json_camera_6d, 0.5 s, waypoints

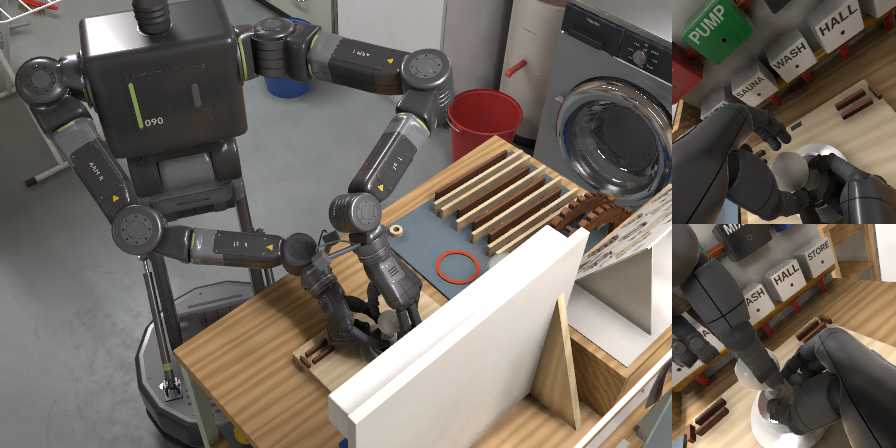R 91 204 1443, 89 41 21, -17 72 -67, 12, tips 15 29 124, 15 66 125, 7 45 63, -10 43 56, -22 42 50. L 98 176 1403, 1 69 72, -71 -50 50, 54, tips 16 -12 125, 24 -81 125, 7 -81 125, -10 -40 66, -21 -39 60. Base. Camera 2107, -2 -69 -72
{"right": {"position": [0.091, 0.204, 1.443], "rotation": [0.423, -0.564, -0.709, -0.171, 0.719, -0.674], "gripper": 0.012, "thumb": [0.015, 0.029, 0.124], "index": [0.015, 0.066, 0.125], "middle": [0.007, 0.045, 0.063], "ring": [-0.010, 0.043, 0.056], "little": [-0.022, 0.042, 0.050]}, "left": {"position": [0.098, 0.176, 1.403], "rotation": [-0.708, 0.517, -0.481, -0.706, -0.505, 0.497], "gripper": 0.054, "thumb": [0.016, -0.012, 0.125], "index": [0.024, -0.081, 0.125], "middle": [0.007, -0.081, 0.125], "ring": [-0.010, -0.040, 0.066], "little": [-0.021, -0.039, 0.060]}, "base": [0.000, 0.000, 0.000]}

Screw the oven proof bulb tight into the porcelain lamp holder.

{"right": {"position": [0.091, 0.207, 1.446], "rotation": [0.427, -0.562, -0.709, -0.170, 0.720, -0.673], "gripper": 0.000, "thumb": [0.012, 0.048, 0.118], "index": [0.018, 0.045, 0.118], "middle": [0.007, 0.045, 0.063], "ring": [-0.010, 0.044, 0.056], "little": [-0.022, 0.042, 0.050]}, "left": {"position": [0.100, 0.175, 1.406], "rotation": [0.390, 0.663, -0.639, -0.921, 0.295, -0.256], "gripper": 0.054, "thumb": [0.015, -0.011, 0.125], "index": [0.024, -0.081, 0.125], "middle": [0.007, -0.081, 0.125], "ring": [-0.010, -0.040, 0.065], "little": [-0.021, -0.039, 0.060]}, "base": [0.000, 0.000, 0.000]}
